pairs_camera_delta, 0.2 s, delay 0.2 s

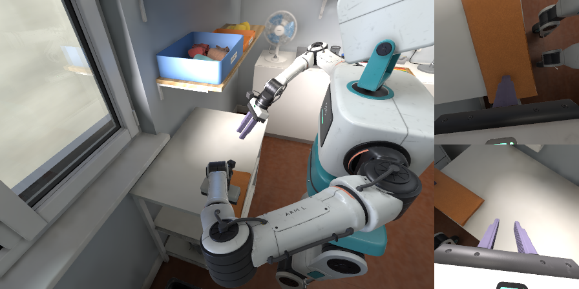R 115 -54 1030, -47 71 52, -16 -65 74, 40. L 22 252 837, 7 66 75, 93 22 -29, 0. Base. Camera 1545, -2 -75 -66

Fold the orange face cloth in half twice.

R: position x=+0 y=+0 z=+0 | L: position x=-7 y=+5 z=-3 | base forward=+0 left=+0 turn_left=+0.0
